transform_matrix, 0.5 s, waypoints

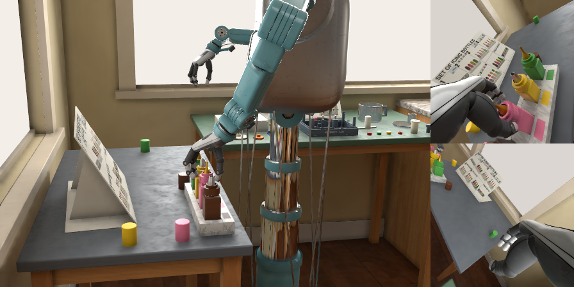R 299 -449 278, 0 0 -100, 87 50 0, 35, tips 16 22 124, 21 72 126, 4 72 125. L 263 334 130, 0 0 -100, -93 38 -1, 53, tips 16 -13 124, 21 -81 125, 4 -81 125. Base. Camera 233 1664 588, 0 -96 -26, -100 -1 1
right matrix: -0.497 0.868 0.002 0.299 0.868 0.497 0.003 -0.449 0.002 0.004 -1.000 0.278; gripper: 0.035; thumb: 0.016 0.022 0.124; index: 0.021 0.072 0.126; middle: 0.004 0.072 0.125
left matrix: -0.376 -0.927 0.005 0.263 -0.927 0.376 -0.003 0.334 0.001 -0.005 -1.000 0.130; gripper: 0.053; thumb: 0.016 -0.013 0.124; index: 0.021 -0.081 0.125; middle: 0.004 -0.081 0.125
base: 0.000 0.000 0.000

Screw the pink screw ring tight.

right matrix: -0.495 0.869 0.004 0.299 0.869 0.495 0.003 -0.449 0.001 0.005 -1.000 0.278; thumb: 0.016 0.021 0.124
left matrix: 0.627 -0.779 0.005 0.262 -0.779 -0.627 0.003 0.335 0.001 -0.005 -1.000 0.129; thumb: 0.016 -0.012 0.124
